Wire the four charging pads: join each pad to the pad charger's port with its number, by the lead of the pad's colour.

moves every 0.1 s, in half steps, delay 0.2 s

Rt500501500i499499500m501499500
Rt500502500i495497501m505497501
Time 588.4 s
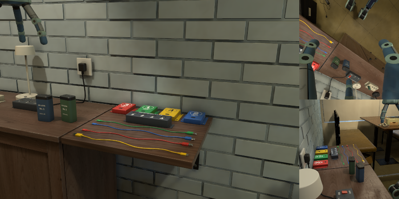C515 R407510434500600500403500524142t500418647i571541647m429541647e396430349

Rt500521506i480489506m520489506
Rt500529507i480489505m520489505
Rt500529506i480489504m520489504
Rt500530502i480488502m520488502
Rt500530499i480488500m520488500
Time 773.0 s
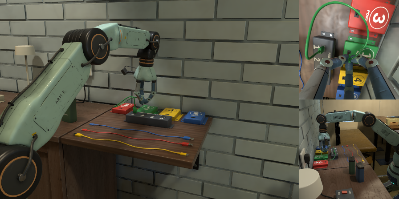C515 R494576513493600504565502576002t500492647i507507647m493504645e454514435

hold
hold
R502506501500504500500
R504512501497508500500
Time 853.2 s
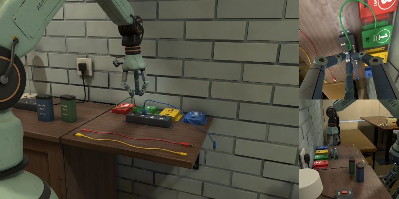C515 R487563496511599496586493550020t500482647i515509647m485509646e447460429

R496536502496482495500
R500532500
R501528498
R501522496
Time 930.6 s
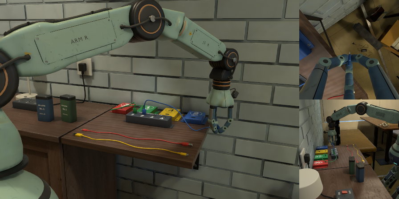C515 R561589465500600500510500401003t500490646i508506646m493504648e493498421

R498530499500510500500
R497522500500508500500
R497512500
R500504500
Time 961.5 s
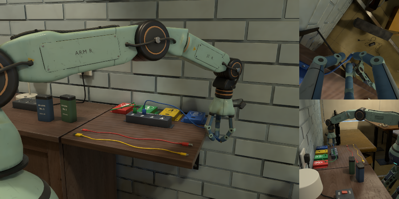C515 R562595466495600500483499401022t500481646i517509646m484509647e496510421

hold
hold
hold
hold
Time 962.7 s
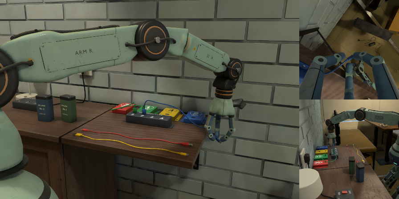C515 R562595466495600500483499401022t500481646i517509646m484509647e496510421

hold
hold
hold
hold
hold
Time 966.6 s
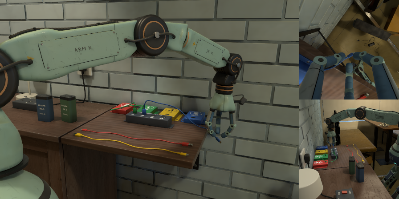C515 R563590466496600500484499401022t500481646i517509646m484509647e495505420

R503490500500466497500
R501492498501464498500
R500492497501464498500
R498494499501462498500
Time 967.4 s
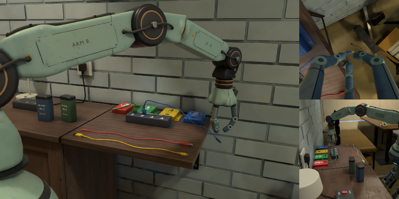C515 R563586466499600500534500406022t500481646i517509646m484509647e493500420

R500500500500464500500
R500500500500464500500
R500500500500464500500
R500500500500462500500
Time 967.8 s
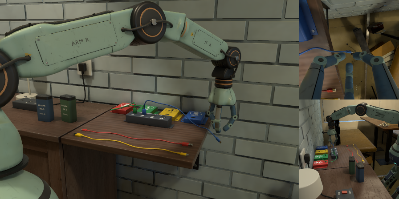C515 R563586465500600500559499419022t500481646i517509646m484509647e493499420

R500500500500462500500
R500500500500462500500
R500500500500464500500
R500500500500464500500
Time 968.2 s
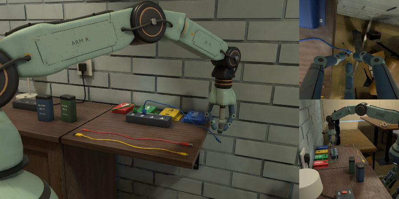C515 R563586465500600500580499440022t500481646i517509646m484509647e493499420

R500500500500462500500
R500500500500462500500
R500500500500464500500
R500500500500464500500
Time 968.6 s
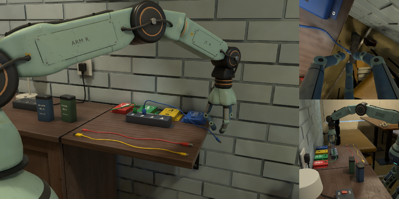C515 R563586465501600500594499465022t500481646i517509646m484509647e493499420

R500500497500464500500
R498500499500462500500
R500500500500462500500
R500500500500466500500
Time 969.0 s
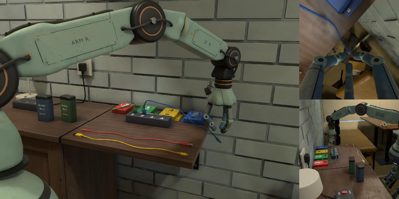C515 R563586465501600500600499493022t500481646i517509646m484509647e493498420

R498500499500470500500
R498500499500478500500
R500500500499484502500
hold
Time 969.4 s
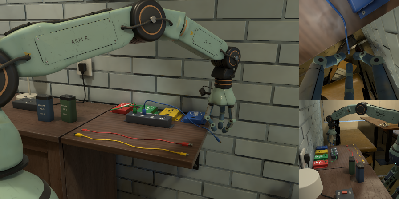C515 R563586465501600500598499518022t500481646i517509646m484509647e493498420

R500502500500498500500
hold
hold
Rm498501499
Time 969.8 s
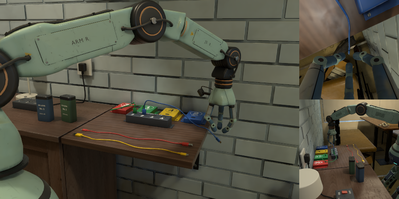C515 R563586465500600500597500523022t500481646i517509646m484509647e493498420

hold
Rm496502501
Rm495503502
hold
Rm496502501
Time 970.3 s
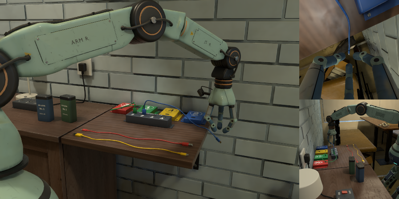C515 R563586465501600500597500523025t500481646i517509646m480511647e493498420

Rm497502500
Rm497502500
Rm497502500
Rm496502500
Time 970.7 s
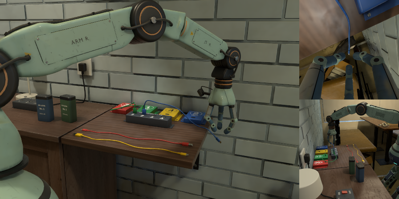C515 R563586465500600500597500523028t500481647i517509646m476514648e493498420

hold
Rm496502500
Rm496502501
R500506500498500499500m496502501
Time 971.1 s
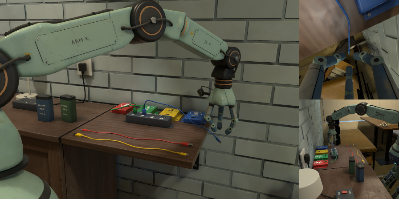C515 R563586465500600500597500523031t500481647i517509646m472516648e493498420

R500514500497502498500m496502500
R500524500497504498500m497502500
R498528499495506496500m497502500
R498530499496506495500m497502500
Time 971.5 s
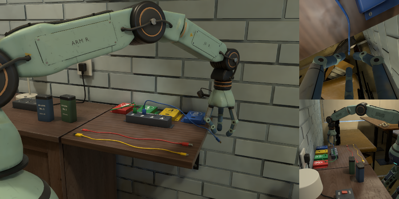C515 R563589465502600498598499522034t500481647i517509646m468518649e493500421

R498526499496504495500m497502500
R498520499497504498500m497502500
R500514500m497502500
Rm497502500
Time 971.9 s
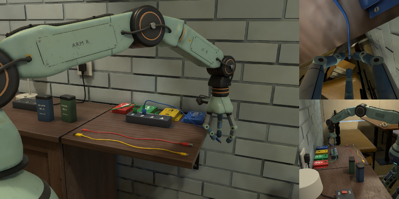C515 R563595465504600495598497518037t500481647i517509646m465520649e493502422

R500502500m497502500
Rm497502500
Rm497502500
Rt500502500i498499500
Rm497501499
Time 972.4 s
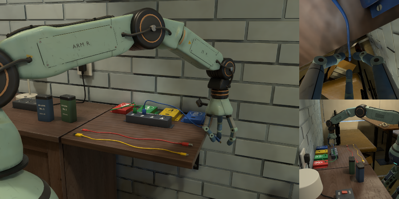C515 R563596465504600495598497518040t500481647i517509646m460523649e493503422

Rt500502500m497501499
Rt500502500i498499500m497501499
Rt500502500m497502500
Rt500502500i498499500m497502500
Rt500502500i498499500m497502500
Rt500502500m497502499
Rt500502500i498499500
Rt500502500i498499500m497502499
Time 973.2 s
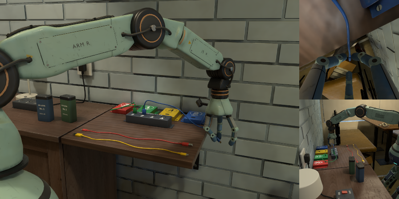C515 R563596465504600495598497518038t500486647i513507646m455526648e493503422

Rt500502500m497502499
Rt500502500i498499500m497502500
Rt500502500i498499500
Rt500502500
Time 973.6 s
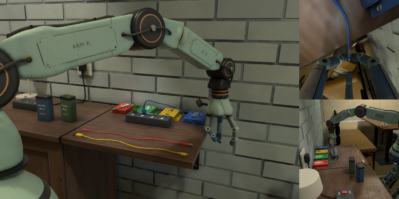C515 R563596465504600495598497518038t500488647i511506647m451528647e493503422

Rt500502500i498499500
R501494498502502501500t500503500
R501486496506502505500t500503499
R500476493515502511500t500503499i498498500
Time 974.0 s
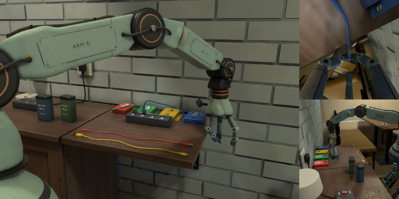C515 R563595465504600495598497517038t500490647i510506647m450529647e493502422

R500468490520504517500
R497468488522504518500t500501499i498497499
R498474486522504518500i497495498
R495482486523504519500
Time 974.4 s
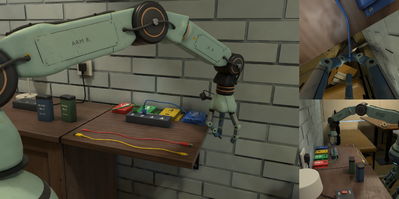C515 R562589463494599509599505515037t500491647i510507648m450529647e495498417

R491488486524504518500
R486488485524504518500
R485490484524504518500
R485492487524504518500
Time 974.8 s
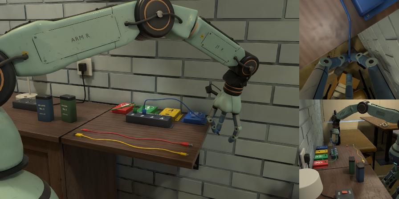C515 R560586460481595527598516514037t500490647i510505648m450529647e498495410

R482492487524502518500
R482496487524502518500
R482498487523504519500
R481500489523504519500
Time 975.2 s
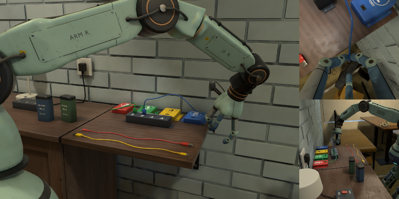C515 R556584458470585544596525515037t500490647i510505648m450529647e500493405

R480502490524502518500
R481506489525502516500
R482510487525502516500
R484512488523502516500
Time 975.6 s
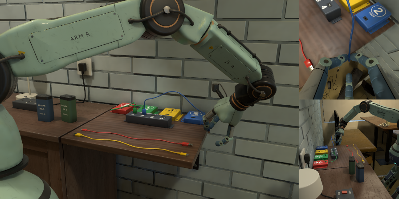C515 R551584456461571559592535518037t500490647i510505648m450529647e503495400

R484512491521500515500
R486510495518500513500
R491508496513502509500
R494506495508500506500
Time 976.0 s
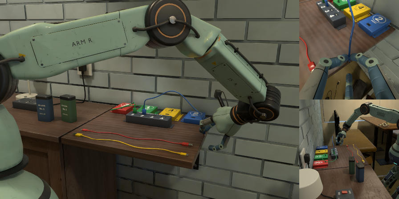C515 R548586455455556569588541524037t500490647i510505648m450529647e506501397

hold
hold
hold
R498500503
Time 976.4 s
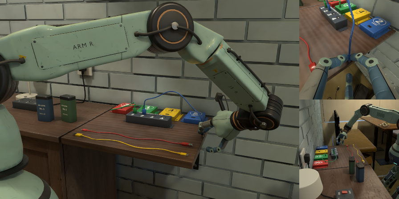C515 R547586454454552571587542525037t500490647i510505648m450529647e507502396

R495500504
R493498507
R493498507
R495500504
R499502502
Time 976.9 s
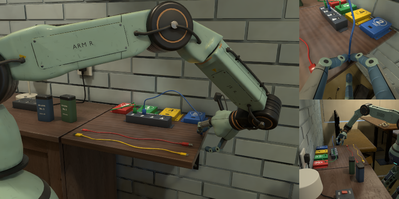C515 R546586455454552571587543525037t500490647i510505648m450529647e506501397

R500504500
R500506500
hold
hold
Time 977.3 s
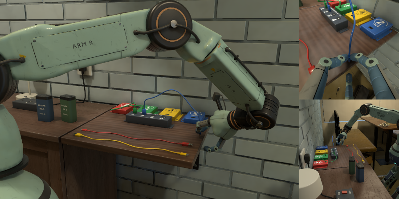C515 R545587455454552571587543525037t500490647i510505648m450529647e506502397

hold
hold
R501500498498500499500
R502500497495500496500
R502500497494500495500
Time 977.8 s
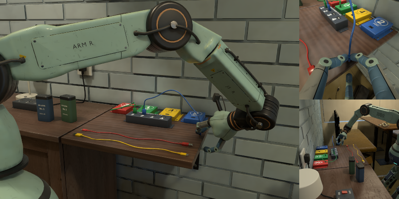C515 R545587455454553571587542525037t500490647i510505648m450529647e506501397

R501498498489500492500
R500498500485500489500
R499498502483500490500
R500498503483500490500
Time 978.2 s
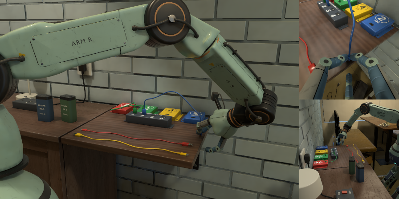C515 R546587455457561567589539522037t500489647i510505648m450529647e504497398

R500496503484498488500
R500496500485500489500
R500498500489500492500
R500498500491500496500
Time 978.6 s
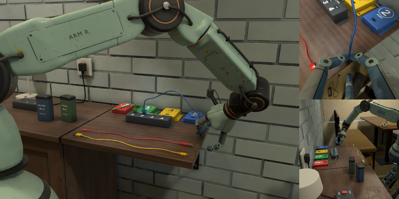C515 R546587455462572559592534517037t500490647i510505648m450529647e501491401

hold
hold
hold
R500502500
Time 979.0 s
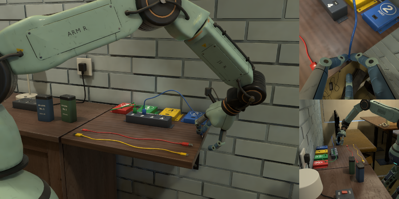C515 R546586455464575556593533516037t500490647i510505648m450529647e500489402

R501502498
R501502498
R502502497503498500500
R502502497
R502502497500500500500
R502502497
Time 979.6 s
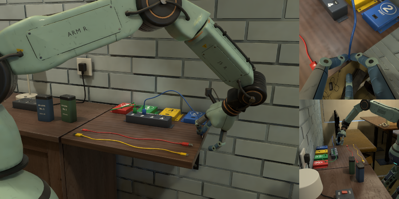C515 R546587454463574556593533517037t500489647i510505648m450529647e501490401

R501500496
R501500496
R502502497
hold
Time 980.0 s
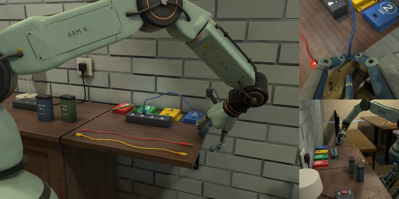C515 R547587453463574556593533517037t500489647i510505648m450529647e501490401

hold
hold
R499498502
R499496504502500501500
